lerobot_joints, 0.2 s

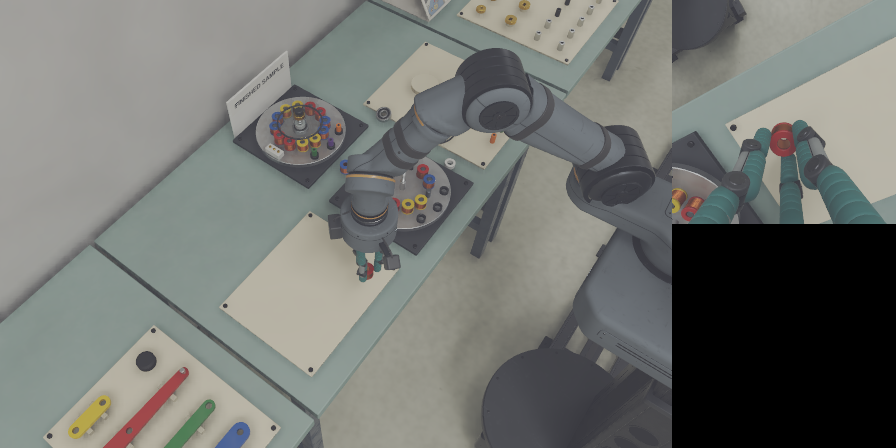R joints -3 -37 44 102 -10 40 15, 510 258 959, 0 0 -100, -26 97 0, 26. Torso joints 869. Base. Camera 177 755 2035, 35 -42 -84, -79 -61 -2
{"j1.pos": -3.0, "j2.pos": -37.4, "j3.pos": 44.1, "j4.pos": 101.8, "j5.pos": -10.2, "j6.pos": 39.6, "j7.pos": 15.1, "grip.pos": 20, "t1.pos": 869.0, "forward.pos": 0.0, "left.pos": 0.0, "turn_left.pos": 0.0}

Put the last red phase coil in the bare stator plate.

{"j1.pos": 1.3, "j2.pos": -36.0, "j3.pos": 41.1, "j4.pos": 104.3, "j5.pos": -10.9, "j6.pos": 40.7, "j7.pos": 9.4, "grip.pos": 14, "t1.pos": 869.0, "forward.pos": 0.0, "left.pos": -0.1, "turn_left.pos": 0.0}
